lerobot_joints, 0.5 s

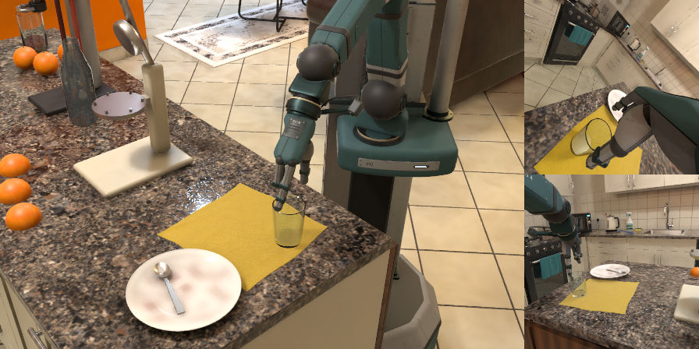R joints 25 8 100 31 0, 574 -219 120, 6 -3 -100, 91 -41 6, 64, tips 15 -8 124, 15 99 126, 6 44 74. Torso joints 492. Camera 1475 -203 758, -83 -7 -56, -8 100 0
{"j1.pos": 24.6, "j2.pos": 8.0, "j3.pos": 100.4, "j4.pos": 30.9, "j5.pos": -0.2, "grip.pos": 67, "thumb_x.pos": 15.3, "thumb_y.pos": -7.6, "thumb_z.pos": 123.8, "index_x.pos": 15.4, "index_y.pos": 99.1, "index_z.pos": 125.8, "middle_x.pos": 6.3, "middle_y.pos": 43.6, "middle_z.pos": 74.5, "t1.pos": 492.4}

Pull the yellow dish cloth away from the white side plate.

{"j1.pos": 32.5, "j2.pos": 15.4, "j3.pos": 91.4, "j4.pos": 33.8, "j5.pos": -3.1, "grip.pos": 28, "thumb_x.pos": 15.5, "thumb_y.pos": 20.3, "thumb_z.pos": 124.3, "index_x.pos": 15.4, "index_y.pos": 77.8, "index_z.pos": 125.6, "middle_x.pos": 6.2, "middle_y.pos": 43.3, "middle_z.pos": 74.5, "t1.pos": 492.4}
